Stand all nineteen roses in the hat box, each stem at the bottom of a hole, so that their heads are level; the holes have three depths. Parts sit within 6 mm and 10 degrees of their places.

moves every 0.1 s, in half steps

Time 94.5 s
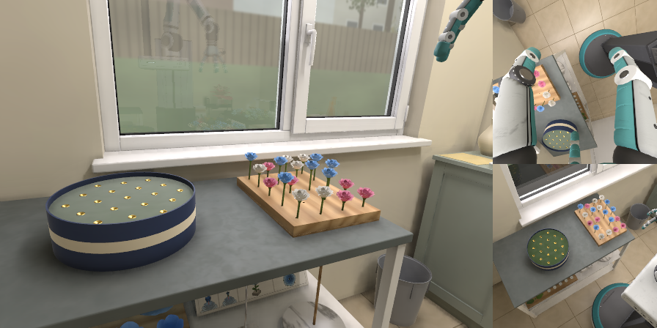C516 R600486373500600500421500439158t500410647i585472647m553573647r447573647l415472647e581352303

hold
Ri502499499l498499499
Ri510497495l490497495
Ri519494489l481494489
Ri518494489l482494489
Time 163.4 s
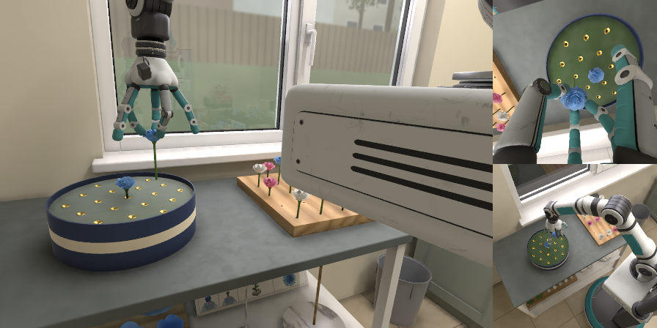C516 R451528404498600497428501569037t500474647i589471645m515522647r484522646l411471645e518410353

R535498477
R538504477
R538506477498502499500
R532512480
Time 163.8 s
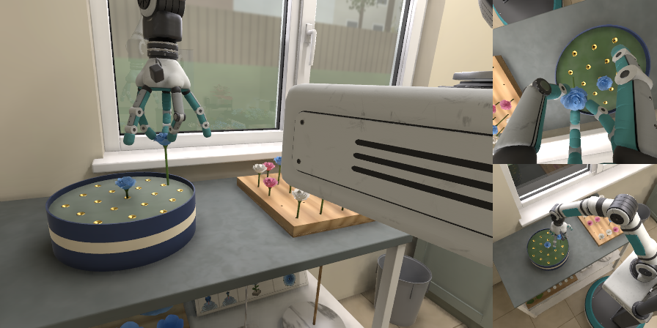C516 R458530399499600497429501571037t500474646i589471645m516522647r484523647l411471645e522405350

R523518486500502500500
R514520492
R507518497500502500500
R503510499
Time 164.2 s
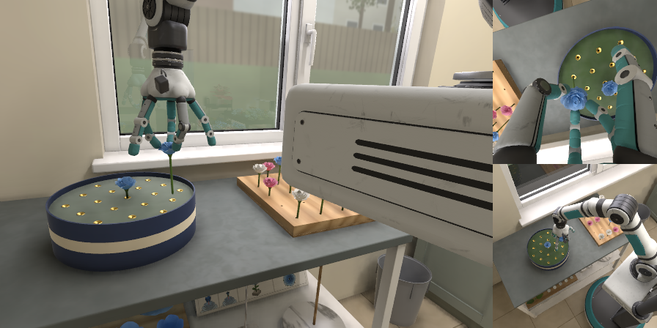C516 R460534397499600497430501571037t500474646i589471645m516522647r484523647l411471645e522405350

hold
hold
R503498499
R503502502501500503500m496492496
R502506504
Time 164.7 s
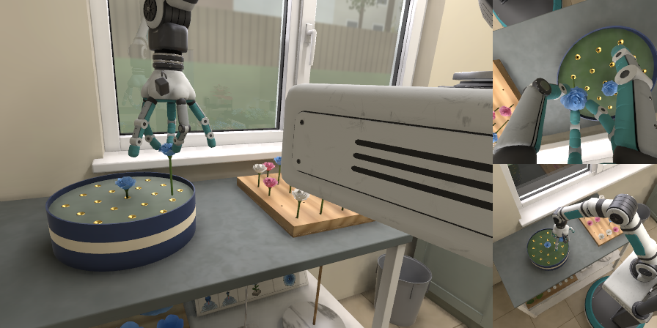C516 R460535398498600497430501571037t500474646i589471645m516522647r484523647l411471645e522406351

R502508504502500504500
R502508504
R504508500
R503510499502500501500
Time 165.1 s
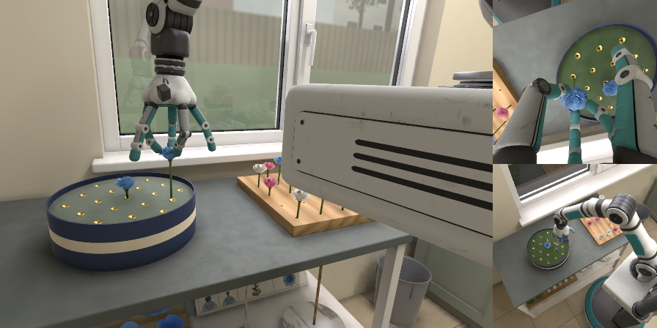C516 R460537398496600498430499571037t500474646i589471645m516522647r484522646l411471645e522406351

R503510499
R503510499
R504510500
R504510500
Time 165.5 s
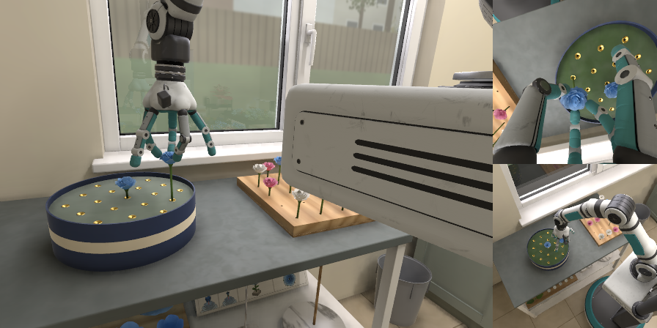C516 R460540398496600499430498571037t500474646i589471645m516522647r484522646l411471645e521407352

R503508499
R503508499
R503510499
R503510499
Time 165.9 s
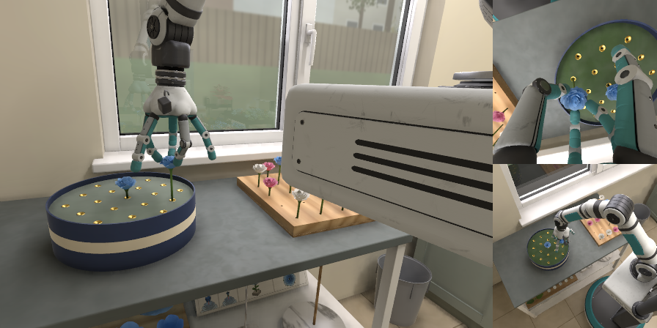C516 R460542398496600499430498571037t500474646i589471645m516522647r484522646l411471645e520408353

R502510501
R502510501
R503508499t501507497m496493497r502495498
R503506499
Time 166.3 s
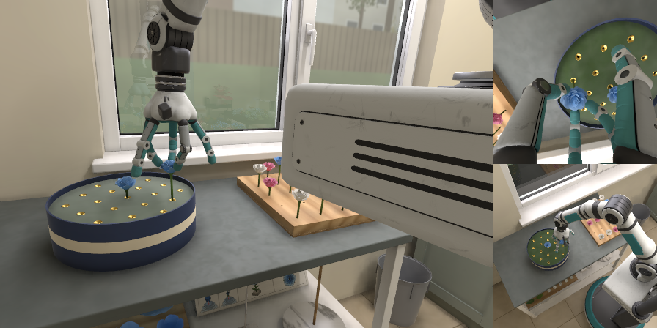C516 R460545398496600499430498571037t500474646i589471645m516522647r484522646l411471645e519410354

R503506499
hold
R503502499
R503502499
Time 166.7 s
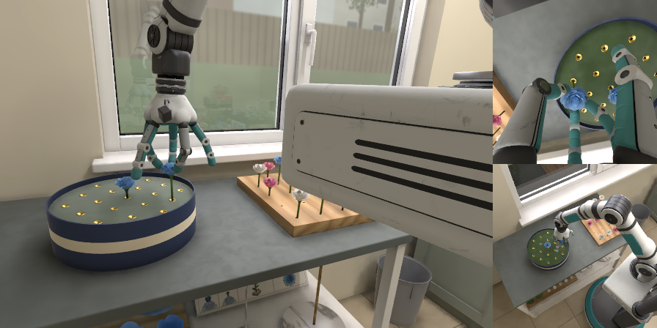C516 R460546398496600499430498571037t500474646i589471645m515522647r484522646l411471645e518410354

R504502500
R503502499
R503504499
R503504499
